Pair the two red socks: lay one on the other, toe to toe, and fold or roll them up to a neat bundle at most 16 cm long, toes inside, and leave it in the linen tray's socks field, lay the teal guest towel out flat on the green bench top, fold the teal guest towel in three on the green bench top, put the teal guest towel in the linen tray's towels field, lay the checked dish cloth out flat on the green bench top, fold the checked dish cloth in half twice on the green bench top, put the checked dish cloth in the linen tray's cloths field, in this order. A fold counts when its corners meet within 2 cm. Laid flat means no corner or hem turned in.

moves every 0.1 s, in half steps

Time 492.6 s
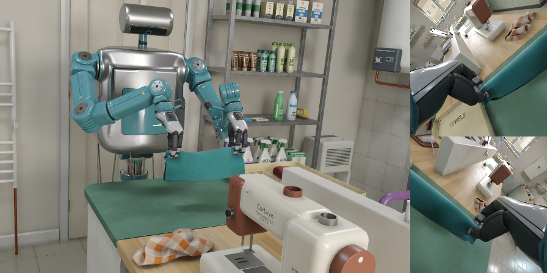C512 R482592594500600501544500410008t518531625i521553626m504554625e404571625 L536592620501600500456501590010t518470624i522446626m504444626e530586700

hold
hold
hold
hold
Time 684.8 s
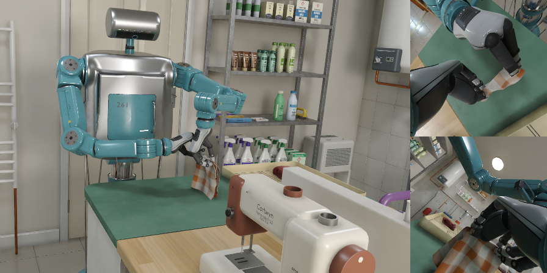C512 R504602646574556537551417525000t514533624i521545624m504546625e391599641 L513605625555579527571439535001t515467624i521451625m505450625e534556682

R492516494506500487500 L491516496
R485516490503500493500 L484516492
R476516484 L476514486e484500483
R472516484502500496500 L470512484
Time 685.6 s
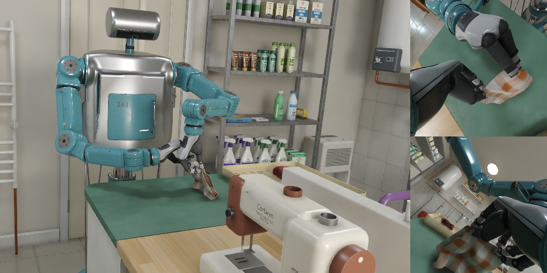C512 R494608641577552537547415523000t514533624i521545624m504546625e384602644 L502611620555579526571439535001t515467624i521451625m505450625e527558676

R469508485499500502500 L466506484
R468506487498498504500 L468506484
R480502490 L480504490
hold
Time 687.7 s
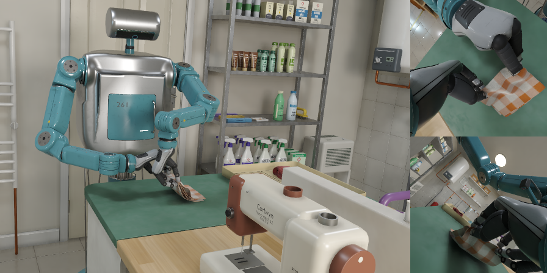C512 R474619632569565533558424528000t514533624i521545624m504546625e367602640 L483622610557577528569436534001t515467624i521451625m505450625e506562665

R480518490497500507500 L478516490501500498500
R481518489498500508500 L476516491
R479518488498500508500 L477516489
R479516488497500507500 L478518490
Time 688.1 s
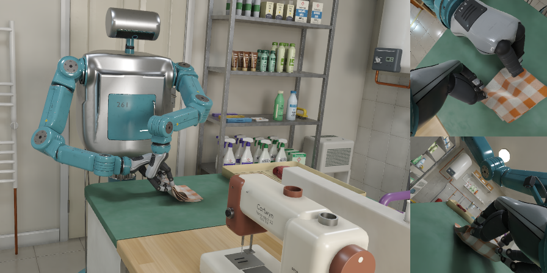C512 R470623630565569532562428529000t514533624i521545624m504546625e363601639 L478625608558577528569436533001t515467624i521451625m505450625e499563663

R479516488497500507500 L478520490
R477518489497500507500 L477518489
R477518489497500507500 L477516489
R478516490495500506500 L477516491
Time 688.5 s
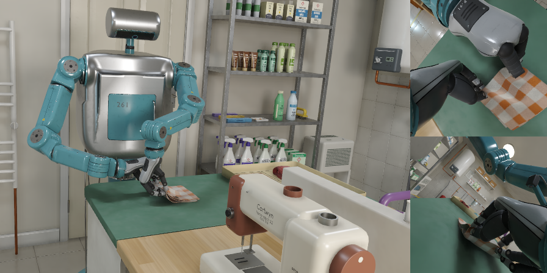C512 R465627628561573530566432531000t514533624i521545624m504546625e360600638 L473629606558577528569436533001t515467624i521451625m505450625e491563661

R480518490497500507500 L480518490
R480518490497500507500 L480518490
R487512494 L487512494
R495504497
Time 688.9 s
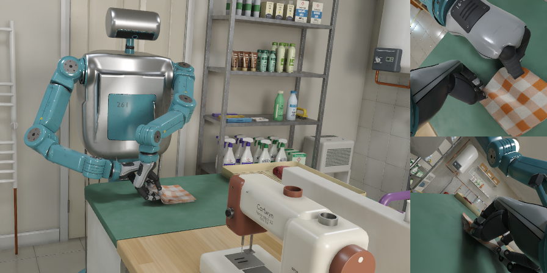C512 R461630626558576528569435533000t514533624i521545624m504546625e358599638 L469632604558576528569436533001t515467624i521451625m505450625e484564660

hold
hold
R500498500t502509498i499497499m500499499 L498500499t502484495i499508497m500503498
R501496498t502503499i501510503m499508500 L496498498t501493498i500498500m499495500
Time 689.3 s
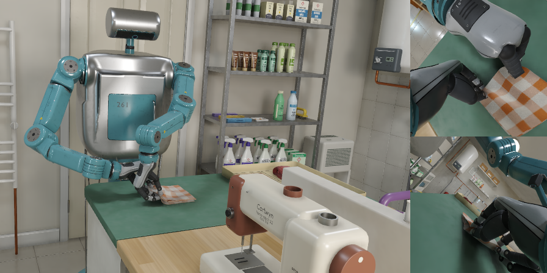C512 R460630626558576528569435533000t514533624i521545624m504546625e358599638 L469632604558577528569436534001t515467624i521451625m505450625e484564660

R499496497t502495500i500517502m500517500 L496496498t500504500i500486501m499485501
R496494498t502492500i500517501m500520500 L496494498t500508500i501482500m500487500
R495492497t500491501i500517499 L495494497t500511500i500482499m500485500
R495490497i500511499m500508500e493490492 L491492496t500507500i500490499m500492500
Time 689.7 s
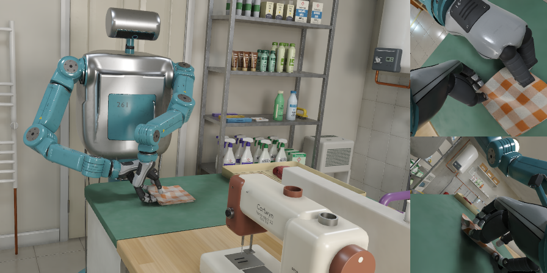C512 R460629625558576528569435533022t515527624i521562625m504566625e357599638 L468631604558577528569436533022t515473624i521435625m504436625e483563660

R491484496i500506500 L486486493t500502500i500497500m500496500
R486478493 L480480490
R482472491 L478474490501500498500
R478468490499500502500 L480470490500500500500
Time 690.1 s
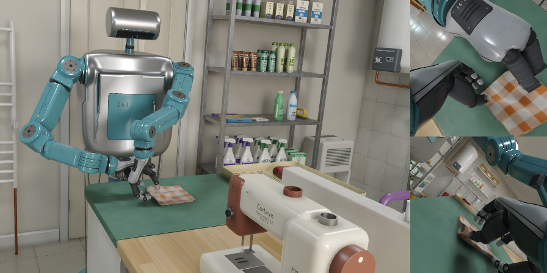C512 R457625624558576528569435533028t515525625i521569625m504568625e354596636 L465627602558576528569435533028t515475624i521431625m504432625e477559659

R474470490499508506500 L493468497494500508500
R471474491497516510500 L506468505490498517500e602504505
R467478491496518513500 L518468513489498523500
R460478487496518513500 L520466514489498523500
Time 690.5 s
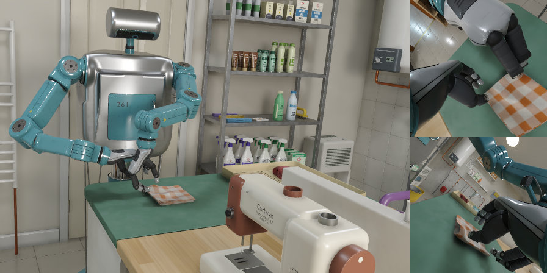C512 R451619621555581521576441527028t515525625i521569625m504568625e344592635 L465621602549584524575445537028t515475624i521431625m504432625e492559660

R454476485496520513500 L525468517489498523500
R453476486494520513500 L531472519489498523500
R457478488494520513500 L534478521489498523500
R459480489496520513500 L532484522489498523500
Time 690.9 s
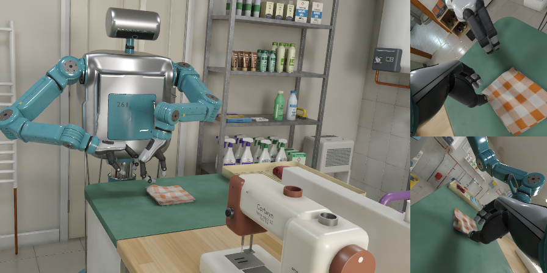C512 R442615619550586511584449519028t515525625i521569625m504568625e332583634 L469615605536592517582460542028t515475624i521431625m504432625e511562667

R460482490498520513500 L531492524490498522500
R461482488501522512500 L532498526490498520500
R464482487501524512500e461454499 L534502530491498518500
R465480485499524511500 L535504534491498518500e554516555
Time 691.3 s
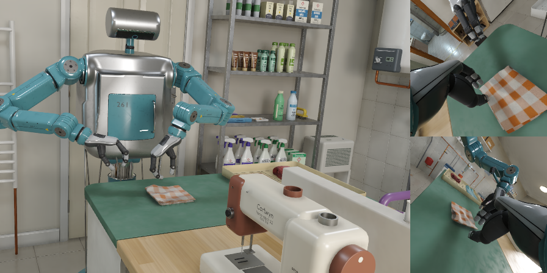C512 R432610615541591502591459503028t515525625i521569625m504568625e323574634 L476614611519598509586479546028t515475624i521431625m504432625e524567677

R465480485499524511500 L535508539491498518500
R464480487501524512500 L536510540491498518500
R466482488501524512500 L539512543490498520500
R468486487501524512500 L538510545491498518500
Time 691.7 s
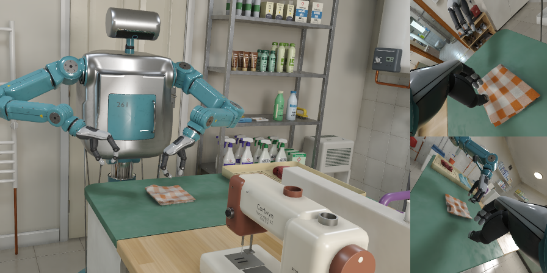C512 R424606612534594495593466486028t515525625i521569625m504568625e316566636 L484616619505600502587494548028t515475624i521431625m504432625e534571691

R479492492501516507500 L524506529495498511500
L508504511
L500502500
hold
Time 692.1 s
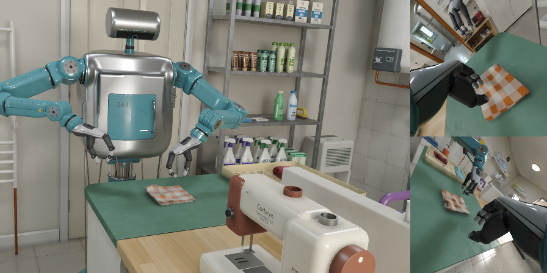C512 R421605611530595494593469479028t515525625i521569625m504568625e314564637 L487617623500600500587500549028t515475624i521431625m504432625e537572698

L500502500t500503500i500498500m500497500
L498512499t500508500i500492500m500492500
L496524498500502500500t500509500i500492500m500491500
R501500498 L496532498
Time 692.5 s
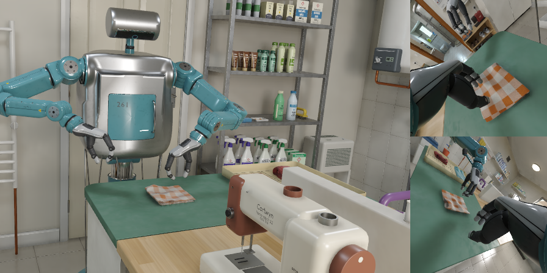C512 R421605611530595494593469479028t515525625i521569625m504568625e315564637 L486619623500600500587500549040t515481624i521425625m504425625e537573697

L496532500i500497500
L496530500500502500500
L496530500
L496530503
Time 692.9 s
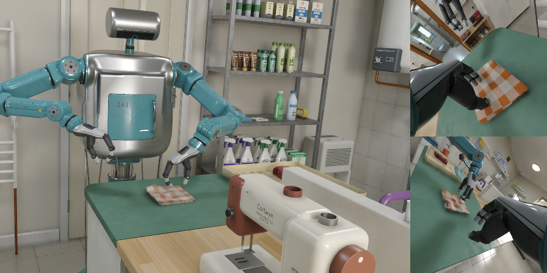C512 R421605611530595494593469479028t515525625i521569625m504568625e315565637 L486625623500600500588500548046t515484624i521423625m504422625e535576697

L498528504
L496528503500502500500
L496526500
L496516500
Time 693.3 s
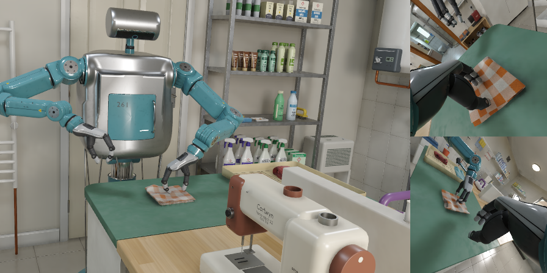C512 R421605611530595494593469479028t515525625i521569625m504568625e315565637 L485632623500600500588500547046t515484624i521423625m504422625e533579698

hold
hold
L500500500
hold
L500504500
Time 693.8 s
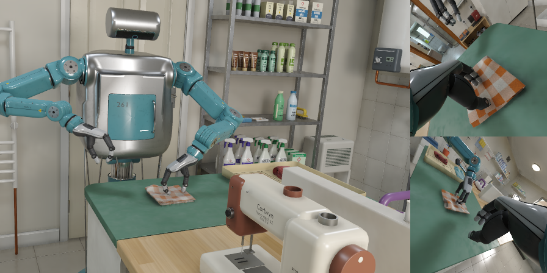C512 R421605611530595494593469479028t515525625i521569625m504568625e315565637 L485633624500600500588500547046t515484624i521423625m504422625e533579698

L500508500
L500510500
L500508500
L500508500
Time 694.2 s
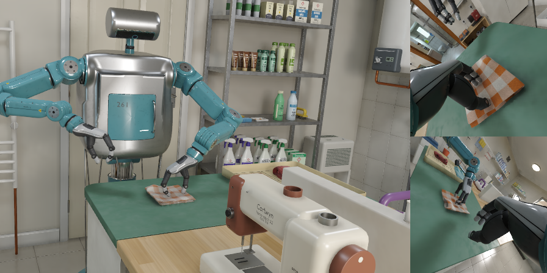C512 R421605611530595494593469479028t515525625i521569625m504568625e315565637 L485634623500600500588500547046t515484624i521423625m504422625e533580698

L502510501
hold
Lt500499500
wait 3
Lt500495500i500505500m500504500
hold
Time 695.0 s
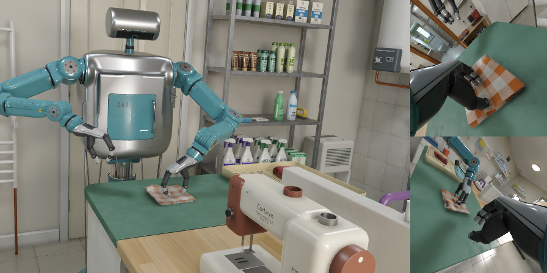C512 R421605611530595494593469479028t515525625i521569625m504568625e315565637 L485635623500600500588500547044t515484624i521424625m504424625e533580698

Lm500504500
Lt500495500i500505500m500504500
Li500505500m500504500
Li500505500m500504500
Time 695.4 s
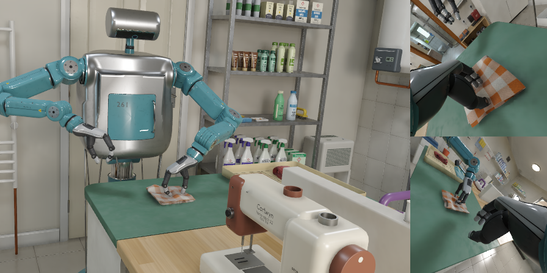C512 R421605611530595494593469479028t515525625i521569625m504568625e315565637 L485634623500600500588500547038t515482624i521429626m504429625e533580698

Lt500495500i500506500m500504500
Li500506500m500504500
Lt500495500i500506500m500504500
Lt500494500i500507500m500504501
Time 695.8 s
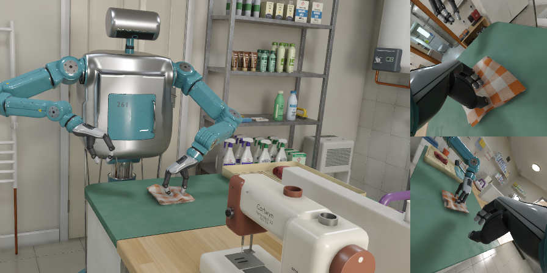C512 R421605611530595494593469479028t515525625i521569625m504568625e315565637 L485634623500600500588500547032t515480625i521433626m504434625e533580698

Li500508499m500504500
Lt500498500i500508499m500505500
L501508503i500508499m500506499
Li500506500m500505500
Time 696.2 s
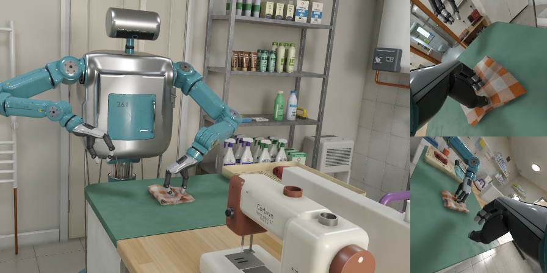C512 R421605611530595494593469479028t515525625i521569625m504568625e315565637 L485634623501600500588499547024t514480625i521441626m504439625e533580698

Li500506500m500505500
R500500500 L502508501i500506499m500504500
L502510501i500507499m500505500
Li500507499m500505500
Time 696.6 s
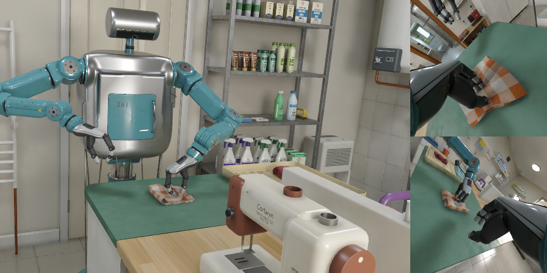C512 R421605611530595494593469479028t515525625i521569625m504568625e315565637 L484634623501600500588500547020t514480625i522445626m504444625e533580698

Lm500505500
Li499503500m500505500
Li499501499m500505499
L504508502i499501499m500506499
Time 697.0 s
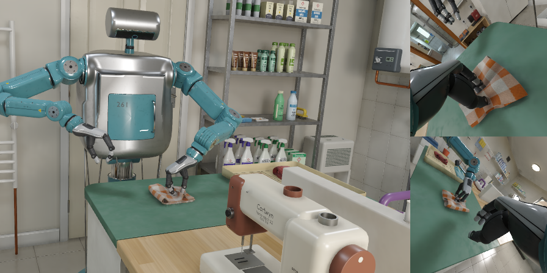C512 R421605611530595494593469479028t515525625i521569625m504568625e315565637 L484634623500600500588500547018t514481625i521447626m504449625e532580698

Lt501490499i499507498m500502499
L504510502t501483497i499510496m500502498
Lt502477495i499512495m500503498
Lt502479495i499509496m500504498
